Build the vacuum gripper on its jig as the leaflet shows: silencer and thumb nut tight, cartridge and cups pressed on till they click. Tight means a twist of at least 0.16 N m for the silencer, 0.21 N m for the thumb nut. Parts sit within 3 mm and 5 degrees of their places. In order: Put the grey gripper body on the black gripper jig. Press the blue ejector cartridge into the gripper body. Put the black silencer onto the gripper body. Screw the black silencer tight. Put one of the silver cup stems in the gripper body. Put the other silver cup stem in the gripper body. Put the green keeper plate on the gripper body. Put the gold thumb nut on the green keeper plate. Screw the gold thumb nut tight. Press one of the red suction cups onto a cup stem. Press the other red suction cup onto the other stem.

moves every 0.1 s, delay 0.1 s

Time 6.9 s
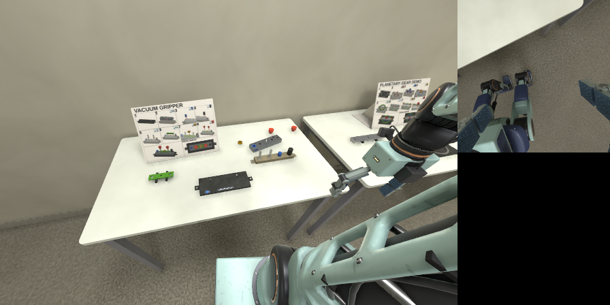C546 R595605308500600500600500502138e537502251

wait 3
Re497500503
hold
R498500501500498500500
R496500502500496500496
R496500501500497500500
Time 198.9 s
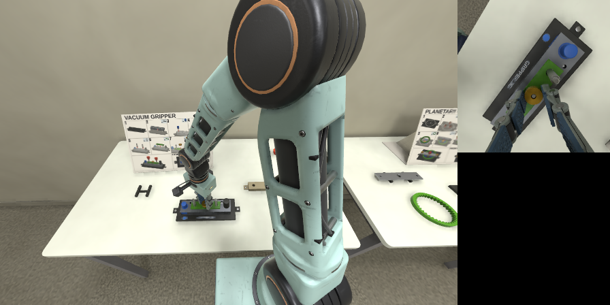C546 R476652326500600500420500560029e514511291

hold
R500500500500500500496
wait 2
R500500500500506500500
R500500500500514500500
R499500500500522500500
R499500500500527500500
R499500500500529500500
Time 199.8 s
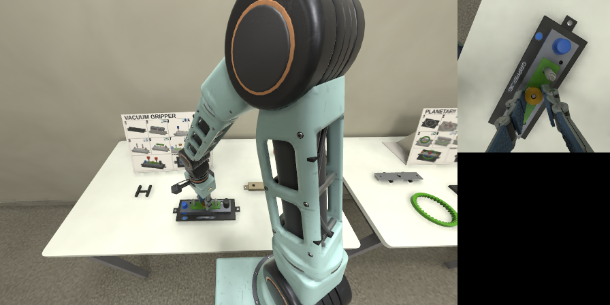C546 R476652326500600500433500574029e513510291

R500499500500529500500
R500499500500531500500
R500499500500530500500
R500500500500529500500
R500500500500530500500
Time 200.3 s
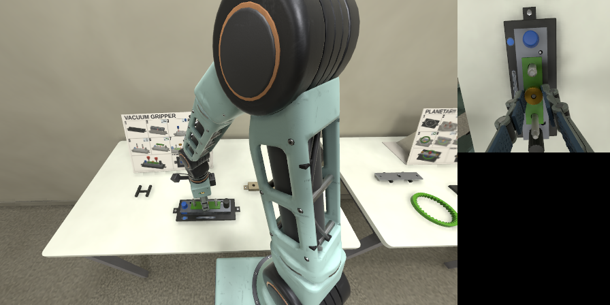C546 R476652326500600500483500599029e511510288

R500499500500530500500
R499499500500530500500
R499499500500530500500
R499499500500530500500
R499499500500529501500
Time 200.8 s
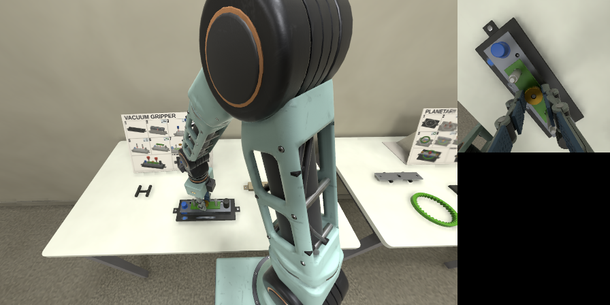C546 R476652326500600500540500592029e508510286

R500499500500529501500e494500493
R500499500500523500500
R500499500500517500500
R500499500500509500500
hold
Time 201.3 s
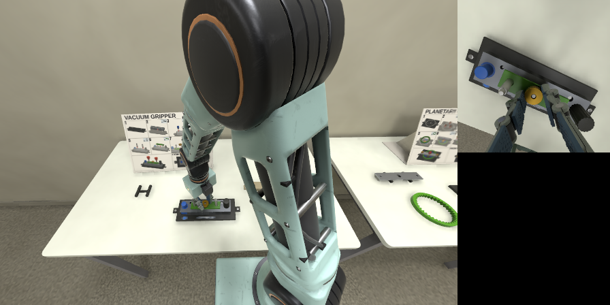C546 R476652326500600500577500564029e505510284

hold
R500499500500500500500
hold
R500499500500500500514
R500499500500500500509
hold
R500500500
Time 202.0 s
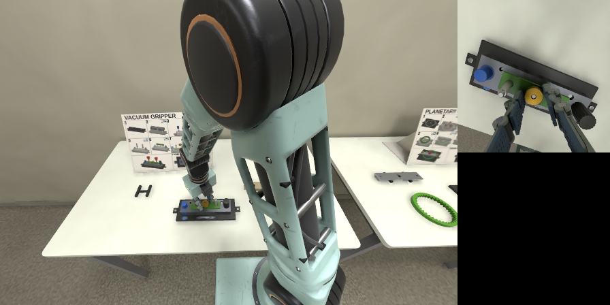C546 R476651326500600500578500562038e505510284

R500500500500494500500
R500500500500485500500
R500500500500473500500
R500501500500461500500
R500501500500454500500
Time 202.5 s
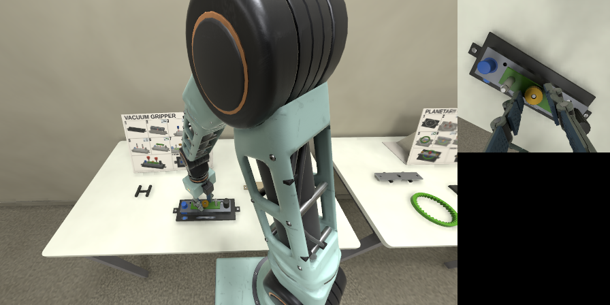C546 R476651326500600500562500578038e506510285

R501500500500453500500
R500499500500452500500
R500500500500452500500
R500500500500452500500
R500500500500452500500
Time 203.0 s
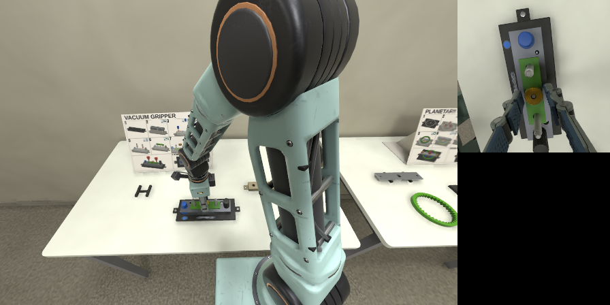C546 R476651326500600500486500599038e511510288

R500500500500459500500
R500501500500467500500
R500501500500479500500
R500500500500492500500
R500500500500498500500
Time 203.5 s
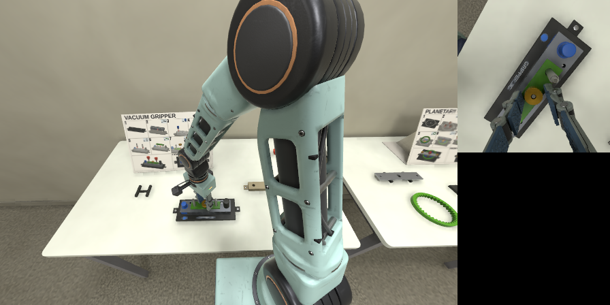C546 R476652326500600500421500561038e514511292

R500500500
R500500500500500501487
hold
hold
hold
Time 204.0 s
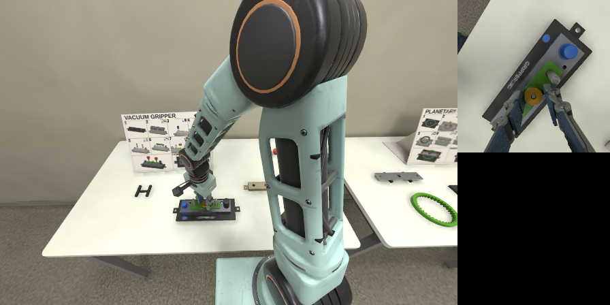C546 R476651326499600500419500559029e515511292

hold
hold
R500500500500507500500
R500500500500514500500
R500500500500521500500
R500500500500527500500
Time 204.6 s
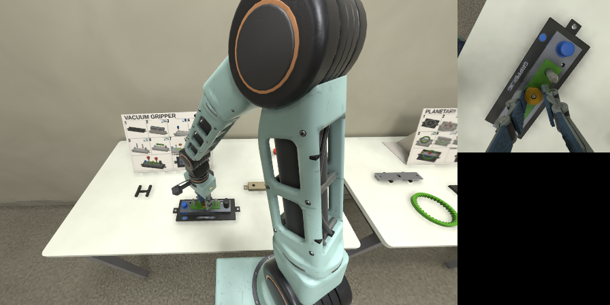C546 R476652326499600500424500565028e514511291

R500500500500530500500
R500500500500530500500
R500500500500530500500
R500500500500530500500
R500500500500530500500e491500494
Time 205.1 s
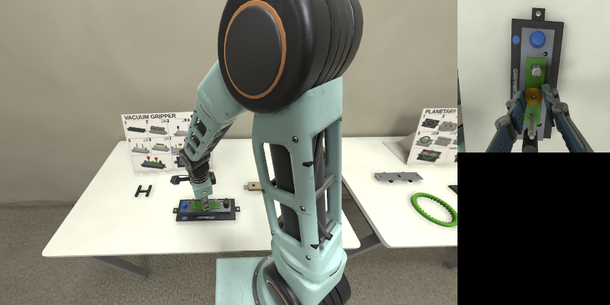C546 R476652326499600500472500596028e512510289

R500500500500530500500
R500500500500530500500
R500500500499530500500
R500500500499529500500
R500499500500529500500
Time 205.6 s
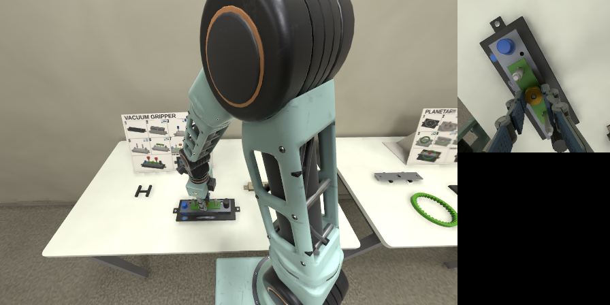C546 R476652326499600500529500596028e508510286

R500499500500530500500
R500499500500528500500
R500499500500523500500
R500500500500517500500
R500500500500509500500
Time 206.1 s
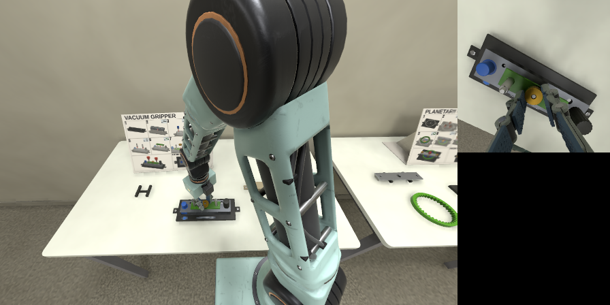C546 R476652326499600500573500568028e506510284

hold
hold
R500500500500500500514
R500500500500500500509
hold
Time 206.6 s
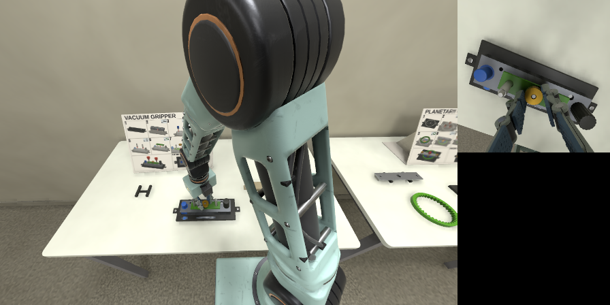C546 R476652326499600500578500562029e505510284

hold
R500500500500498500500
R500500500500490500500
R500500500500479500500
R500500500500466500500
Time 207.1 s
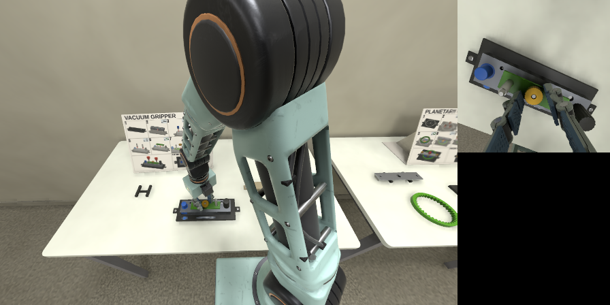C546 R476652326499600500576500565037e506510284

R500500500500457500500
R500500500500453500500
R500500500500452500500
R500500500500452500500
R500500500500452500500
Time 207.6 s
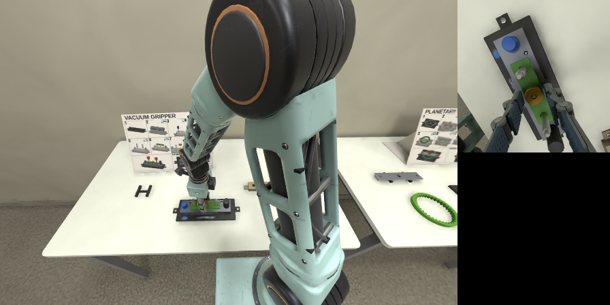C546 R476652326499600500505500600037e510510288

R500500500500451500500
R500500499500453500500e505501503
R500500499500462500500
R500500499500473500500
R500500501500486500500
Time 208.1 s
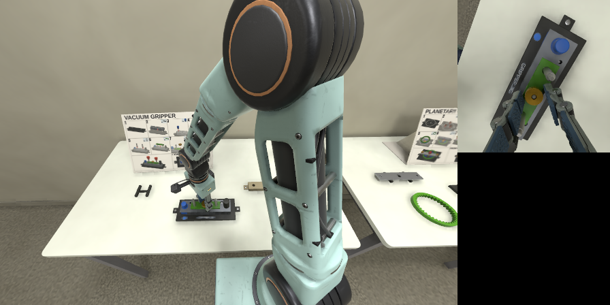C546 R476651326500600500427500569037e513510290

hold
R500500500
R501500500500501500488
hold
R500500500
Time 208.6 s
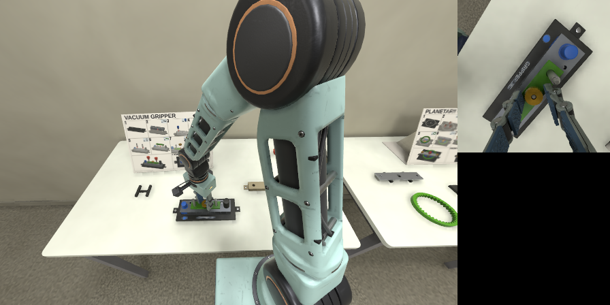C546 R476651326500600500420500559036e514511291

hold
hold
R500500500500500500496
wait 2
R500500500500506500500
R500500500500514500500
R500500500500521500500
